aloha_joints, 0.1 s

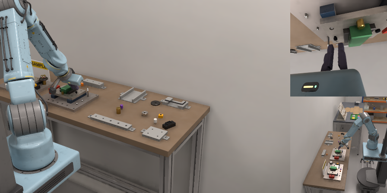R joints -53 31 -31 128 -10 -4 40, 505 191 79, 53 1 -85, -4 100 -1, 13. Torso joints 530. Base. Camera -611 -850 743, 78 45 -43, 50 -87 0
[-0.933, 0.548, -0.541, 2.229, -0.167, -0.077, 0.693, 0.18, 0.530, 0.000, 0.000, 0.000]

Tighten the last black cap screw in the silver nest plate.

[-0.704, 0.493, -0.301, 2.182, -0.291, 0.067, 0.592, 0.18, 0.530, 0.000, 0.000, 0.000]
